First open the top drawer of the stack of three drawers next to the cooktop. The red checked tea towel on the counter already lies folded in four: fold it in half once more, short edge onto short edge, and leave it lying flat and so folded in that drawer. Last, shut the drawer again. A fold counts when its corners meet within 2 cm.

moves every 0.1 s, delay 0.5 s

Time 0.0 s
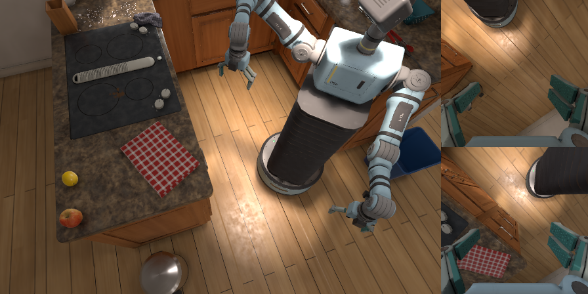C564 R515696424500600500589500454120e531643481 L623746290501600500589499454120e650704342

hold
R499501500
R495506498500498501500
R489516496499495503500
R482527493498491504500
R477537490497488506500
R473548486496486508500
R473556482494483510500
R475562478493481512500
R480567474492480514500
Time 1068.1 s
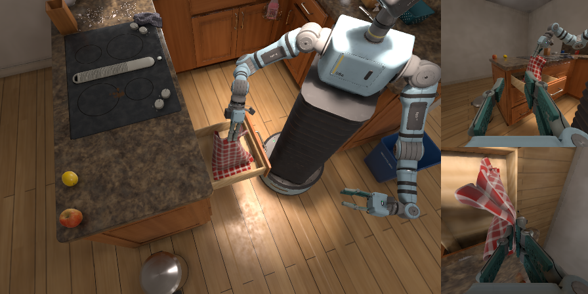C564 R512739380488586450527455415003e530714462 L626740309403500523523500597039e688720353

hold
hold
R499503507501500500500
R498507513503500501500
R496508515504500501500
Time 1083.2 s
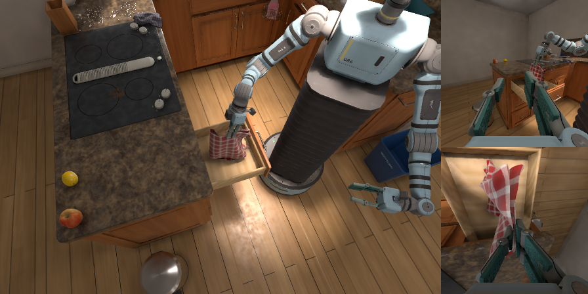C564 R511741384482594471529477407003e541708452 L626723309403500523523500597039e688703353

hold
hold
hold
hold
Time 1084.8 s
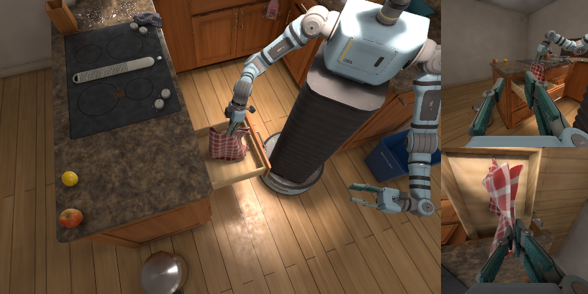C564 R510738386482594471529477407003e538706456 L626723309403500523523500597039e688703353

R494490520504499501500
R493491520507500501500
R492491521508500502500
R492492522508500502500
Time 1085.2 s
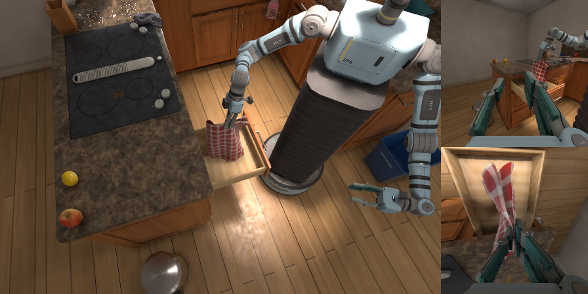C564 R507732394482594470529476407003e531696466 L626723309403500523523500597039e688703353

R493494522508500502500
R494495520508500502500
R496496513
hold
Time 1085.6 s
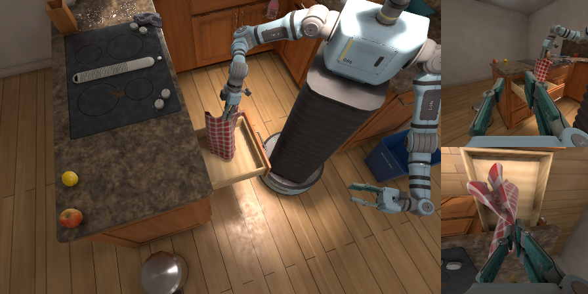C564 R505728402481595475530481407003e526685474 L626723309403500523523500597039e688703353

hold
hold
hold
hold
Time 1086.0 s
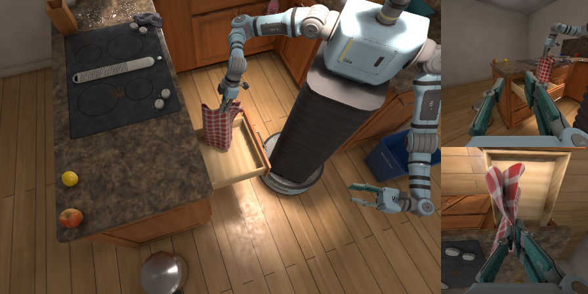C564 R502725410478596485531492405003e523675478 L626723309403500523523500597039e688703353

hold
hold
hold
hold
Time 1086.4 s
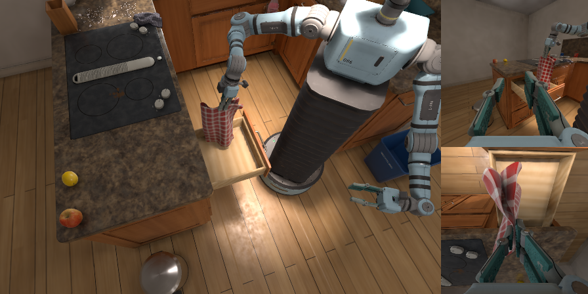C564 R501725411478597486531494405003e522673478 L626723309403500523523500597039e688703353

hold
hold
hold
hold
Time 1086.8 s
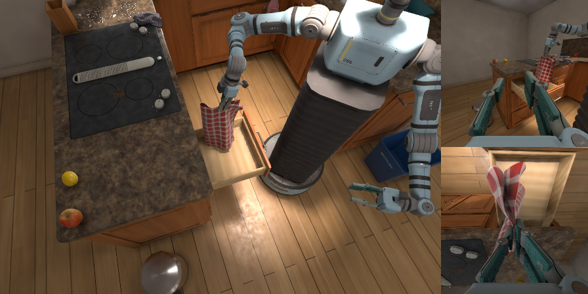C564 R501725411478597486531494405003e522673478 L626723309403500523523500597039e688703353

hold
hold
hold
hold
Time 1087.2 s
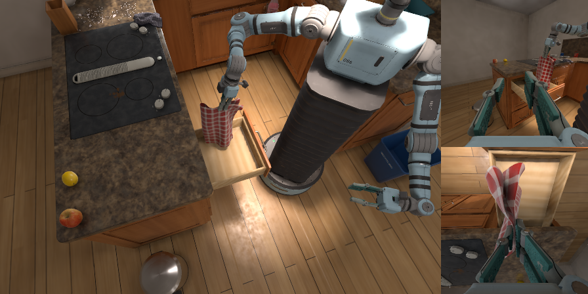C564 R501725411478597486531494405003e522673478 L626723309403500523523500597039e688703353

hold
hold
hold
hold
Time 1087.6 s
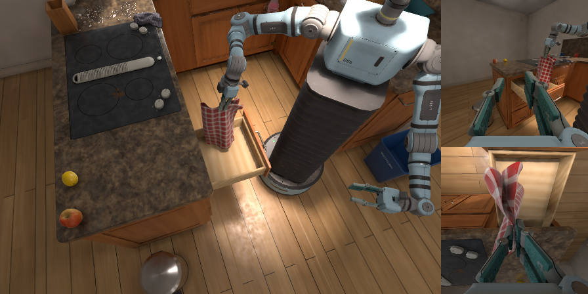C564 R501725411478597486531494405003e522673478 L626723309403500523523500597039e688703353

hold
hold
hold
hold
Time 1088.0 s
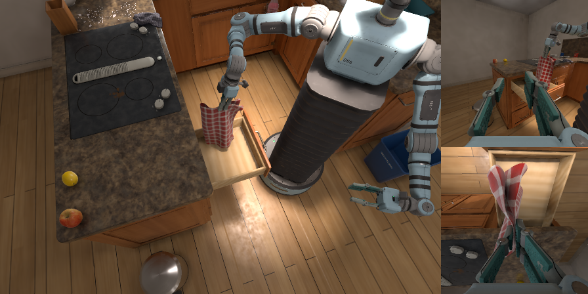C564 R501725411478597486531494405003e522673478 L626723309403500523523500597039e688703353

hold
hold
hold
hold
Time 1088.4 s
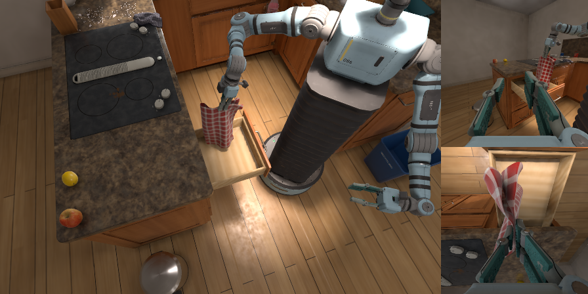C564 R501725411478597486531494405003e522673478 L626723309403500523523500597039e688703353

hold
hold
hold
hold
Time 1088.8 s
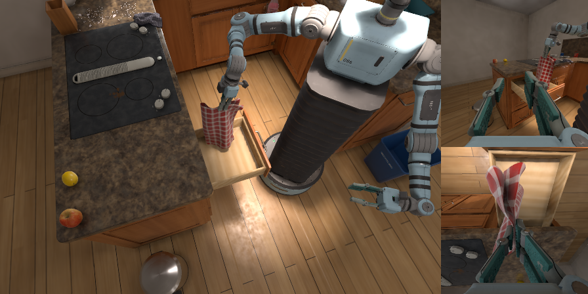C564 R501725411478597486531494405003e522673478 L626723309403500523523500597039e688703353

hold
hold
hold
hold
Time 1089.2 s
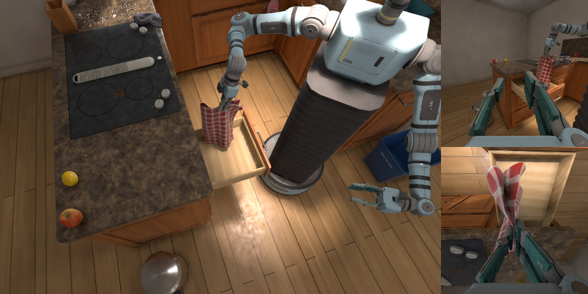C564 R501725411478597486531494405003e522673478 L626723309403500523523500597039e688703353

hold
hold
hold
hold
hold
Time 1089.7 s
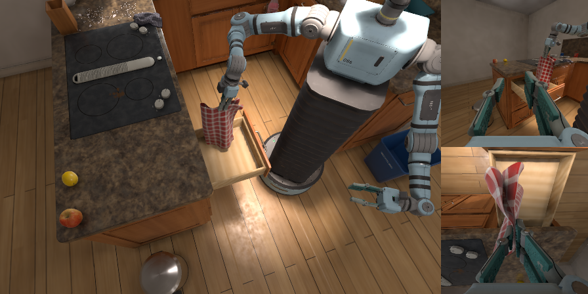C564 R501725411478597486531494405003e522673478 L626723309403500523523500597039e688703353

R498503509504500502500
R495507518507500503500
R494508522508500503500
R494507522508500502500
R494507521509501502500
R494508521509501503500
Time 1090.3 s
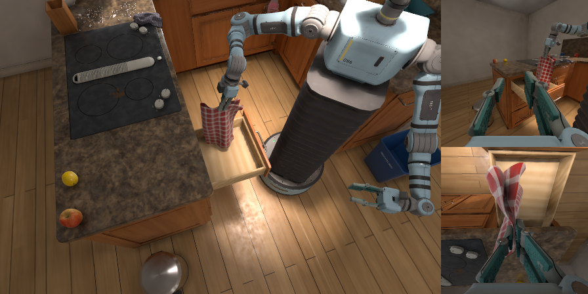C564 R501725412478597487531494405003e522673478 L626723309403500523523500597039e688703353

R494509521509500503500
R494509521508500503500
R495510520508500502500
R495511520508500502500
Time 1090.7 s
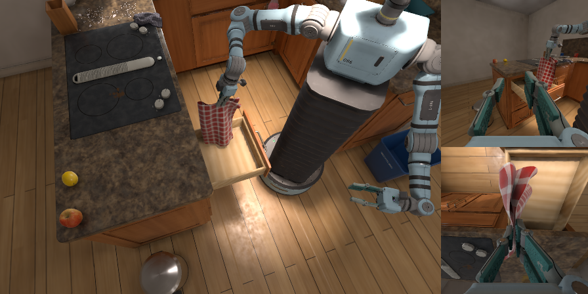C564 R499729420474596497531506405003e522669481 L626723309403500523523500597039e688703353

R494512520508500503500
R494511519507500503500
R495511518507500502500
R495511519507501502500
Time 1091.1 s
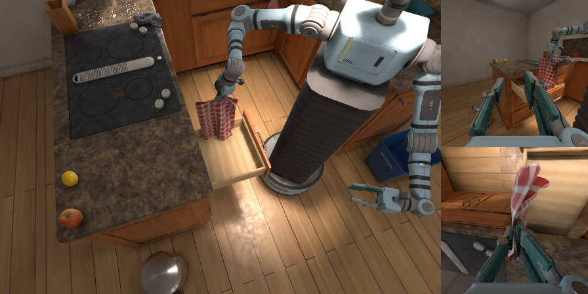C564 R496733429470595509530518407003e522669482 L626723309403500523523500597039e688703353

R495510519507500503500
R495510520506500502500
R495510520506500502500
R495510519506500502500
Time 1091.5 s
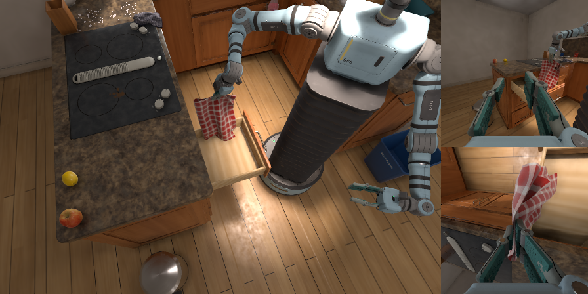C564 R493738437467592519530529409003e524672483 L626723309403500523523500597039e688703353

R494510520506500502500
R494508520505500502500
R493506520505500502500
R493506520505500502500
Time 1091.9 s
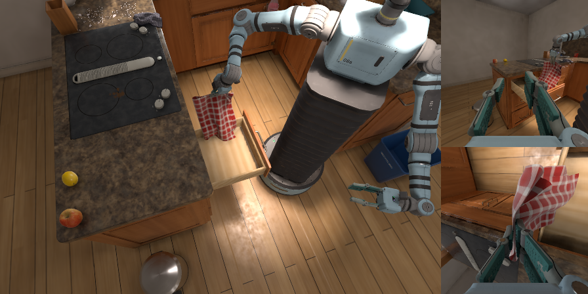C564 R491743445464589527529538412003e526675485 L626723309403500523523500597039e688703353

R493506520505500501500
R493505521504500501500
R493503522504500502500
R493502522504500502500
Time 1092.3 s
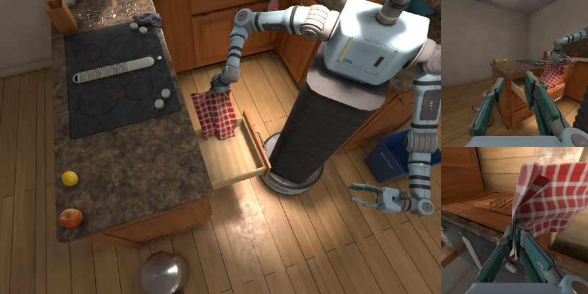C564 R488747454462586534528545415003e527676487 L626723309403500523523500597039e688703353

R494501521504501501500
R494501520505501501500
R495499519505500501500
R495499518505500502500
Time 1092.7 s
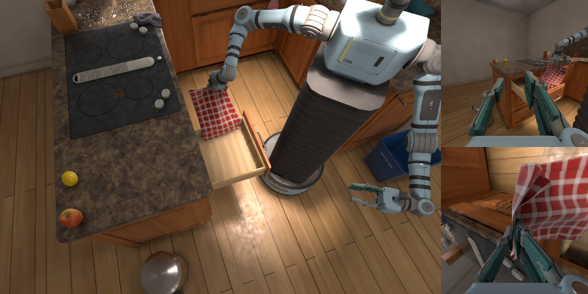C564 R485750462460583539527551418003e527674488 L626723309403500523523500597039e688703353

R495498518506500502500
R495498518506500502500
R495497518506500502500
R495497517505500502500
